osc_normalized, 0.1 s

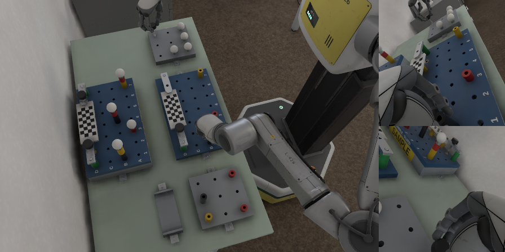R 558 -372 76, 0 0 -100, 87 50 -1, 23, tips 15 31 134, 26 67 135, 7 72 136, -11 44 66. L 480 138 55, 0 1 -100, -34 94 1, 12, tips 16 -35 134, 26 -63 136, 6 -64 135, -11 -45 64. Base. Camera 656 526 946, -12 -44 -89, -96 26 0

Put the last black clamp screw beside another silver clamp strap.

[0.000, -0.002, 0.024, 0.000, 0.000, 0.000, 0.85, 0.000, 0.000, 0.000, 0.000, 0.000, 0.000, 0.000, 0.000, 0.000, 0.000, 0.000, 0.000, 0.000, -0.003, -0.002, 0.001, 0.002, 0.014, 1.00, 0.000, 0.024, 0.000, 0.000, -0.016, 0.003, 0.000, 0.000, 0.000, 0.000, 0.000, 0.000, 0.000, 0.000, 0.000]
